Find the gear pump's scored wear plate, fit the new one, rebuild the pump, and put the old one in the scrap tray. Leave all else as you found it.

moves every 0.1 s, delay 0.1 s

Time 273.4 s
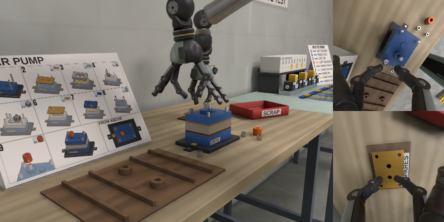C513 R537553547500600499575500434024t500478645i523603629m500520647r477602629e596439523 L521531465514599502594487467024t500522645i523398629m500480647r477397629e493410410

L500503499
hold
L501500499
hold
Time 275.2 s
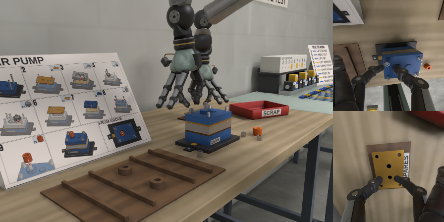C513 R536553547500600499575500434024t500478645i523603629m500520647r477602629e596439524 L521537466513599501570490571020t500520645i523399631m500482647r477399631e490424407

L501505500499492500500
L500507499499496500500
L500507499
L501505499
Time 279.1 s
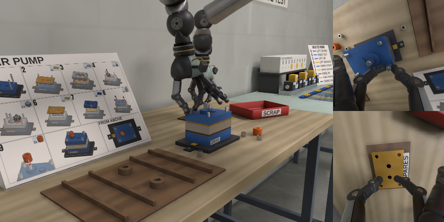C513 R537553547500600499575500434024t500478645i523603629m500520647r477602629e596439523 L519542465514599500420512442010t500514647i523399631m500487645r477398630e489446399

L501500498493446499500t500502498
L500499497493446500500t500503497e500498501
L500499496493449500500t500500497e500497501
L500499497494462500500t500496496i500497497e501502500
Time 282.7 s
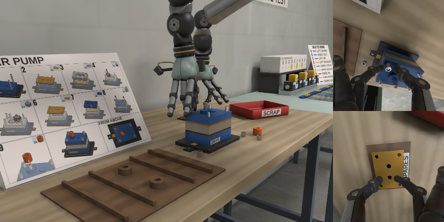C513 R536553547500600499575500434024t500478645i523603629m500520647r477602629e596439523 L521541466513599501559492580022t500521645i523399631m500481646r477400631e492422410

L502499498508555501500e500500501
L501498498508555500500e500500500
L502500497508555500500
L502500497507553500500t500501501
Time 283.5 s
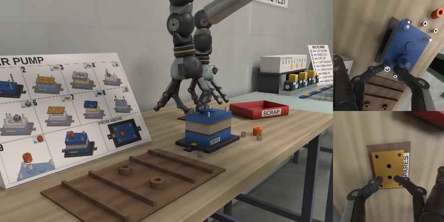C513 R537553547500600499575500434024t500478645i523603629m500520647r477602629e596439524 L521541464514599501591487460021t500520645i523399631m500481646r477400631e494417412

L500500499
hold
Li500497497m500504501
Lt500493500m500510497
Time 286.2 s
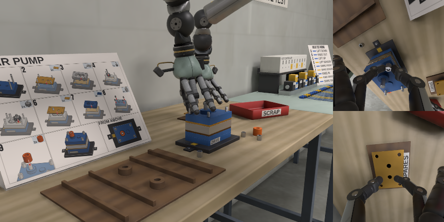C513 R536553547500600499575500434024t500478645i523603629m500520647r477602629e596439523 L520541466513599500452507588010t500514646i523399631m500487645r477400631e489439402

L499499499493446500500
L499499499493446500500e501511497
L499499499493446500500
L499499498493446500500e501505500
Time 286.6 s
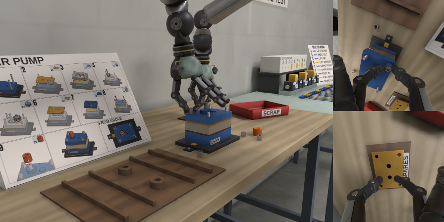C513 R537553547500600499575500434024t500478645i523603629m500520647r477602629e596439523 L519541466513599500404513523010t500514646i523399631m500487645r477400631e489444400

L500499498493446500500e501501502
L500499498493446500500e501503501
L500499498493446499500e501502502
L500499498492445499500e501501501
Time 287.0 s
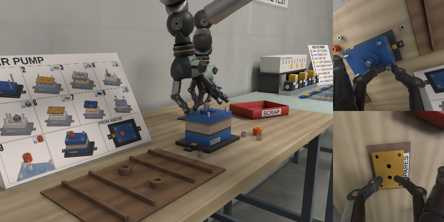C513 R537553547500600499575500434024t500478645i523603629m500520647r477602629e596439523 L519542465514599500418511444010t500514646i523399631m500487645r477400631e489445399

L500499498492445500500e501498503
L501499498493446500500e500499501
L501499498493449500500e500498501
L501499497495461500500
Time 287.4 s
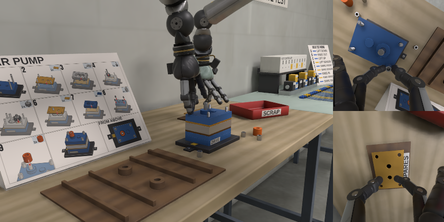C513 R537553547500600499575500434024t500478645i523603629m500520647r477602629e596439523 L519541465514599500487502401010t500514646i523399631m500487645r477400631e489444400

L501499497497476500500
L501499497499489500500
hold
hold
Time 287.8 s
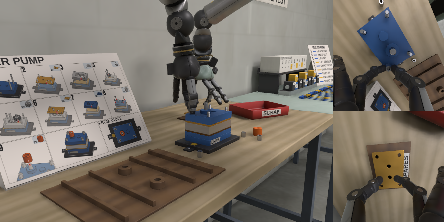C513 R536553547500600499575500434024t500478645i523603629m500520647r477602629e596439524 L519541465514599501519498402010t500515646i523399631m500487645r477400631e489446399

L501499498i500497498m500506498r500497498
Lt500499500i500499499m500502499r500499499
Lt500501500i500501500m500499500r500501500
L501499498500502500500i500501501r500501501
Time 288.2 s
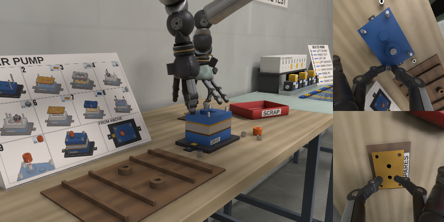C513 R537553547500600499575500434024t500478645i523603629m500520647r477602629e596439524 L519541464514599501519498402011t500515646i523398630m500486645r477399631e489446399

L501499499501506500500t500501500
L500499499502513500500t500502500m500499500
L500499499504531500500t500504500m500497500e500490505
L500499499506547500500t500505500m500496500
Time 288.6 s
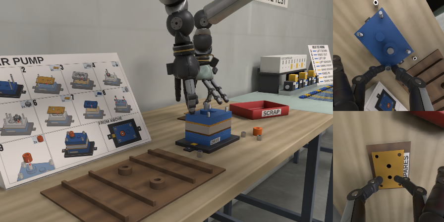C513 R536553547500600499575500434024t500478645i523603629m500520647r477602629e596439523 L519541464514599501494501400015t500517646i523399630m500484645r477399631e489444400

L501498499507554500500
L501497499508555500500t500504499i500499499r500499499e500485507
L501496499508555500500t500502499m500499501
L500495500508556500500t500501499r500498498
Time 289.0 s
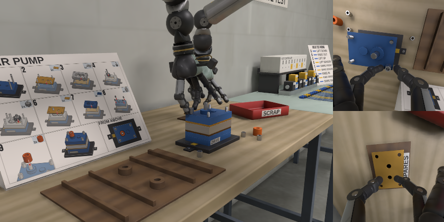C513 R537553547500600499575500434024t500478645i523603629m500520647r477602629e596439523 L519541465514599500429510430022t500521646i523398630m500481645r477399631e489439401

L501496500507555500500m500500501
L501498500508554501500e503483511
L500500499508556501500t500499500
L500501499507555500500
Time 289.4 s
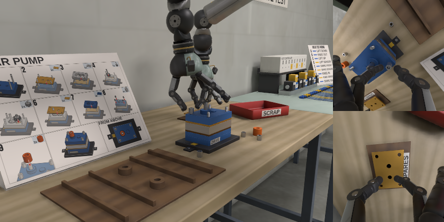C513 R536553547500600499575500434024t500478645i523603629m500520647r477602629e596439523 L519540466513599500403513519023t500521645i523398629m500481646r477397629e489430405

L501502499507555500500
L500503499508554500500
L501502499508555500500e505486510
L501500500508556500500
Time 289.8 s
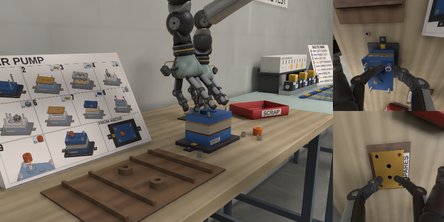C513 R536553547500600499575500434024t500478645i523603629m500520647r477602629e596439524 L520541466513599500450507587022t500520645i523398629m500481646r477397629e491424409

L502499499508554500500e504492506
L502499499508555500500e501496503
L501499498508555501500e500500501
L501499499508556501500e499503500
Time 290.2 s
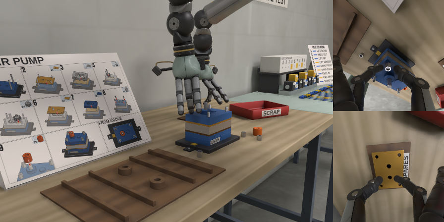C513 R537553547500600499575500434024t500478645i523603629m500520647r477602629e596439523 L521541466513599501531495595022t500520645i523398629m500481646r477397629e492421410

L501500499507555500500
L500499499507555500500e501501502
L501499499508556500500e500502500
L501500497508556500500e502500502
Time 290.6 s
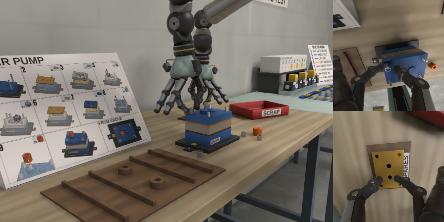C513 R537553547500600499575500434024t500478645i523603629m500520647r477602629e596439523 L521541466513599501591488539022t500520645i523398629m500481646r477397629e492421410

L501499498508555500500
L501499498507552500500t500501500
L501499498505537501500
L500499499503520500500
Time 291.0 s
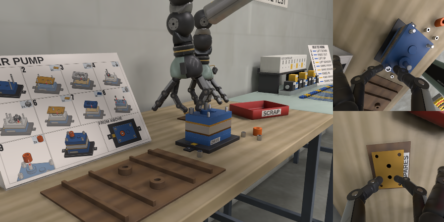C513 R537553547500600499575500434024t500478645i523603629m500520647r477602629e596439524 L521541465513599501593488466021t500520645i523398629m500481646r477397629e495416413

L500500499502509500500t500501500
L500500499
hold
hold
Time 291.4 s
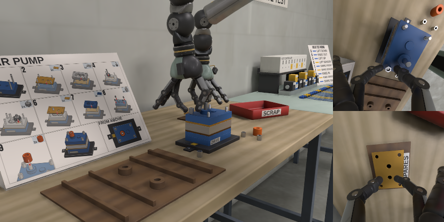C513 R536553547500600499575500434024t500478645i523603629m500520647r477602629e596439524 L520541465514599501590488459022t500521645i523398629m500481646r477397629e495416413

Lt500492500i500499499m500504501r500499499
Lm500510497
hold
Lt500497500m500510496
Lt500497499m500509496
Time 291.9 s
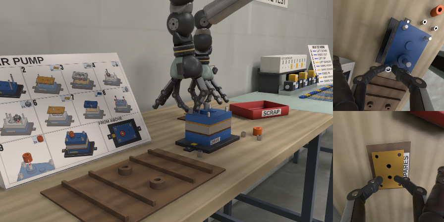C513 R536553547500600499575500434024t500478645i523603629m500520647r477602629e596439524 L520541465514599501590488459010t500515645i523397629m500487645r477397628e495416413

Lt500496499m500509496
Lt500494498
Lt500493498
Lt500492498
Lt500491497
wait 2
L500499499498491500500
L501498499497480500500
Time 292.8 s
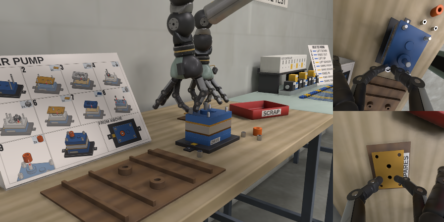C513 R537553547500600499575500434024t500478645i523603629m500520647r477602629e596439524 L521541465514599501591488461009t500513645i523397629m500486645r477396628e495416413

L501498499495465500500
L501498499494452499500
L500498499493448500500
L500498499493447500500
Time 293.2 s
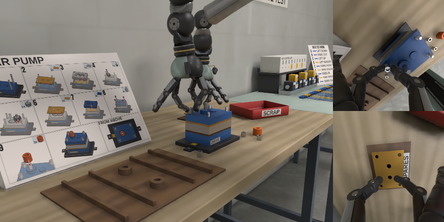C513 R536553547500600499575499434024t500478645i523603629m500520647r477602629e596439524 L521541465514599501597486519009t500512645i523397628m500486645r477396628e492422410

L500498499493446500500
L500498499492446500500
L500498499492445500500
L501498499493446500500
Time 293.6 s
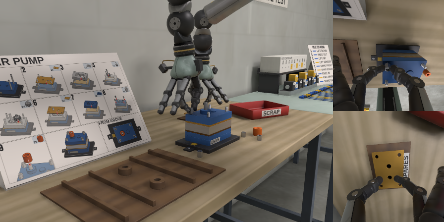C513 R537553547500600499575500434024t500478645i523603629m500520647r477602629e596439524 L521541466513599500551493586009t500512645i523397628m500486645r477396628e490430406

L500498499493446500500e499513496
L500499499493447499500
L501499498492446500500
L500498498492446500500
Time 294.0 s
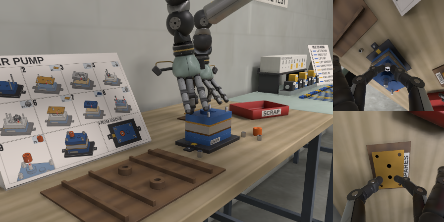C513 R536553547500600499575500434024t500478645i523603629m500520647r477602629e596439523 L520541467513599500471504596009t500512645i523397628m500486645r477396628e489436403

L501499498493446500500
L501499498493446500500t500501500
L501498498492446499500t500502499e501511497
L501499498492446499500t500502499
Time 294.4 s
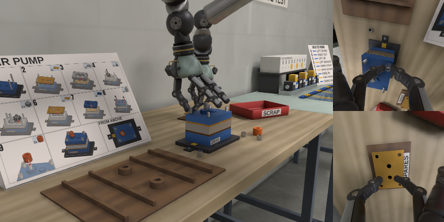C513 R536553547500600499575500434024t500478645i523603629m500520647r477602629e596439523 L519541466513599500411512543010t500514645i523397628m500486645r477396628e489442400

L501499499492445500500e502509499
L500499498492446500500t500498499e501501501
L500499498493446500500t500495499
L501499498493445500500e500500501
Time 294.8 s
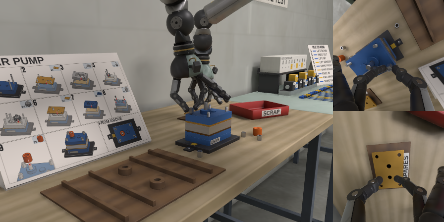C513 R537553547500600499575500434024t500478645i523603629m500520647r477602629e596439523 L519541465514599500409513462010t500516645i523397628m500488645r477396628e489445399

L501499498492445500500
L501499498492446500500e501497503
L501499497493447500500
L501499497493448500500t500497500e500501500
